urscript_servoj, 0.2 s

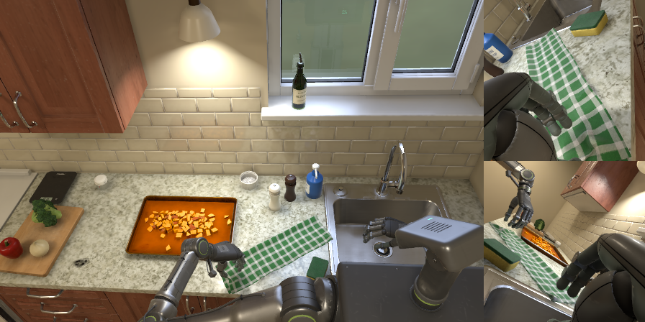R joints 14 4 100 74 -82 -63, 545 -39 988, 11 61 -79, 15 77 62, 40, tips 18 26 148, 25 84 149, 5 84 149, -15 85 145, -33 88 130. L joints -13 66 110 91 -59 -49, 408 506 965, -1 0 -100, -58 81 0, 40, tips 18 -27 148, 25 -85 149, 5 -85 149, -15 -85 144, -33 -88 130. Torso joints 875. Camera -384 311 2292, 73 11 -68, 9 -99 -7
servoj([0.2492, 0.0661, 1.7522, 1.2995, -1.4370, -1.0916]) # right
rq_move(165) # right
set_thumb([0.018, 0.026, 0.148]) # right
set_index([0.025, 0.084, 0.149]) # right
set_middle([0.005, 0.084, 0.149]) # right
set_ring([-0.015, 0.085, 0.145]) # right
set_little([-0.033, 0.088, 0.130]) # right
servoj([-0.2279, 1.1601, 1.9127, 1.5944, -1.0290, -0.8501]) # left
rq_move(166) # left
set_thumb([0.018, -0.027, 0.148]) # left
set_index([0.025, -0.085, 0.149]) # left
set_middle([0.005, -0.085, 0.149]) # left
set_ring([-0.015, -0.085, 0.144]) # left
set_little([-0.033, -0.088, 0.130]) # left
set_torso([0.875])

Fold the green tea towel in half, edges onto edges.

set_thumb([0.018, 0.027, 0.148]) # right
set_middle([0.005, 0.084, 0.150]) # right
set_little([-0.032, 0.088, 0.130]) # right
servoj([-0.2503, 1.1753, 1.9347, 1.5570, -0.9753, -0.7660]) # left
rq_move(165) # left
set_middle([0.005, -0.084, 0.149]) # left
set_ring([-0.015, -0.084, 0.144]) # left
